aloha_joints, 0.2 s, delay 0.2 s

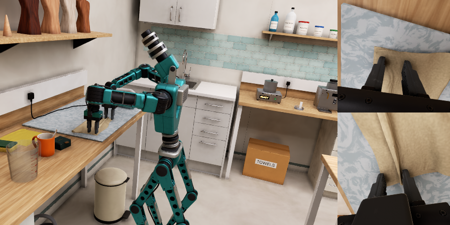R joints 101 30 -114 96 98 -71 -32, 465 -124 16, 0 0 -100, 100 7 0, 34. L joints 99 34 -111 101 95 -73 -21, 448 133 14, 0 0 -100, 100 8 0, 33. Torso joints 198. Camera -297 1575 677, 20 -93 -30, -97 -24 10
[1.730, 0.590, -1.943, 1.758, 1.653, -1.267, -0.363, 0.36, 1.758, 0.527, -1.983, 1.674, 1.705, -1.242, -0.554, 0.36, 0.198]

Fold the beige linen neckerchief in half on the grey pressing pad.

[1.728, 0.590, -1.945, 1.758, 1.653, -1.266, -0.364, 0.36, 1.788, 0.535, -1.957, 1.679, 1.733, -1.285, -0.561, 0.36, 0.197]
